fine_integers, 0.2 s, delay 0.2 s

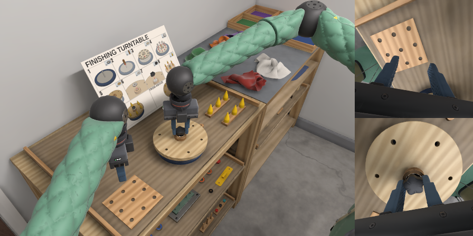R 693 146 96, 0 0 -100, -52 -85 0, 32. L 642 402 133, 0 1 -100, 93 -36 0, 55. Camera 162 564 761, 59 -45 -67, -61 -80 0
69258,14626,9551,30228,-8458,41,3238,64232,40204,13319,-25819,-17769,-68,5515

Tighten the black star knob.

69224,14585,9597,29998,-9187,22,2262,64235,40216,13325,-25816,-17764,-69,5515
